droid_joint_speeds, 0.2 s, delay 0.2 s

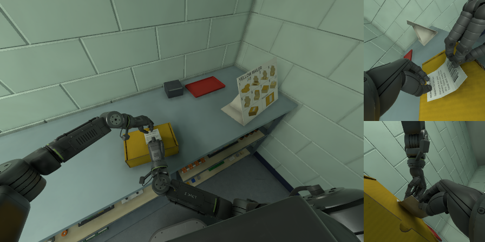R joints 6 8 -55 95 -86 -56 88, 492 15 922, 85 -6 -52, 53 4 85, 0, tips 13 35 103, 21 42 105, 5 42 105, -9 36 47, -18 35 43. L joints 62 29 -80 75 96 -38 -39, 575 30 908, 6 -16 -98, -35 92 -17, 9, tips 13 -28 105, 17 -50 105, 4 -50 105, -11 -50 102, -23 -52 92. Torso joints 797. Base. Head -15 49. Camera 129 -20 1464, 63 -18 -76, -27 -96 0

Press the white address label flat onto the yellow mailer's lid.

[0.01, 0.00, 0.01, -0.01, 0.01, 0.01, 0.01, 1.00, -0.013, -0.075, 0.059, 0.017, 0.041, 0.028, 0.006, 0.037, 0.026, 0.000, 0.000, 0.000, 0.000, 0.000, 0.000, -0.05, -0.06, 0.03, -0.13, 0.04, 0.00, -0.12, 0.89, 0.000, 0.000, 0.000, 0.000, 0.000, 0.000, 0.000, 0.000, 0.000, 0.000, 0.000, 0.000, 0.000, 0.000, 0.000, 0.000, 0.000, -0.001, 0.00, 0.00, 0.00]
